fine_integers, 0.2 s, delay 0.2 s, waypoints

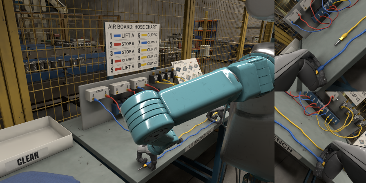R 333 -292 -5, 1 0 -100, 100 -5 1, 5, tips 17 32 106, 18 61 107, 7 43 73. L 354 297 -4, 0 0 -100, -100 2 0, 5, tips 17 -32 107, 18 -60 108, 6 -43 74. Base. Camera -101 801 541, 68 -67 -30, -70 -71 0
33262,-29158,-454,22737,21635,88,490,1749,3206,10623,1806,6061,10736,664,4331,7317,35384,29738,-428,-21974,22446,-69,484,1732,-3174,10659,1809,-6014,10758,602,-4302,7427,0,0,0

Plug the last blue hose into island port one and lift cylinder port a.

33136,-29119,-537,22638,21752,46,0,1847,3592,10544,1901,5777,10659,664,4331,7016,35256,29812,-499,-21975,22455,-34,150,1835,-3358,10491,1860,-5776,10600,601,-4302,7129,51,21,0
